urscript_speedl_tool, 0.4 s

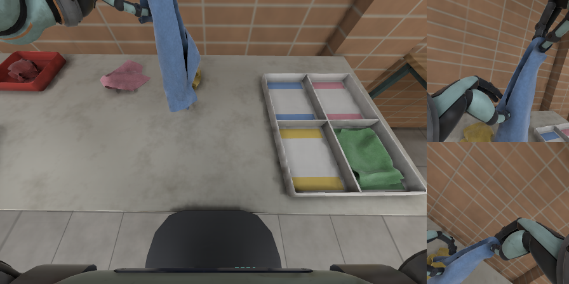R -83 -1 353, -6 94 35, 8 -34 94, 0, tips 12 38 102, 18 48 105, 4 46 104. L -132 123 365, 86 46 23, 13 24 -96, 28, tips 13 -21 104, 18 -60 105, 4 -62 105. Base. Head 0 49. Camera 447, 0 89 46, 100 0 0

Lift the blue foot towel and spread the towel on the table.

speedl(in_tool([0.000, 0.000, 0.000, 0.00, 0.00, 0.00]), a=5) # right
rq_move(255) # right
set_thumb([0.000, 0.000, 0.000]) # right
set_index([0.000, 0.000, 0.000]) # right
set_middle([0.000, 0.000, 0.000]) # right
speedl(in_tool([0.000, 0.000, 0.000, 0.00, 0.00, 0.00]), a=5) # left
rq_move(180) # left
set_thumb([0.000, -0.005, 0.000]) # left
set_index([0.000, 0.005, 0.000]) # left
set_middle([0.000, 0.000, 0.000]) # left
set_base([0.000, 0.000, 0.000])
set_head([0.00, 0.00])
